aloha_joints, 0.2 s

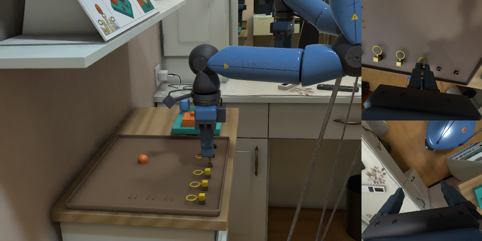R joints 35 -6 118 0 -112 -35, 334 -391 157, 0 0 -100, 0 100 0, 94. L joints 7 -16 107 0 -91 -165, 332 246 47, 0 0 -100, 37 -93 0, 11. Torso joints 845. Base. Camera -92 1110 481, 47 -81 -34, -87 -48 -5
[0.122, -0.281, 1.876, 0.004, -1.592, -2.885, 0.11, 0.604, -0.101, 2.059, 0.000, -1.958, -0.604, 1.00, 0.845, 0.000, 0.000, 0.000]

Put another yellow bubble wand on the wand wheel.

[0.034, -0.257, 1.912, 0.003, -1.652, -2.568, 0.00, 0.603, -0.100, 2.057, 0.000, -1.958, -0.604, 1.00, 0.845, 0.000, 0.000, 0.000]
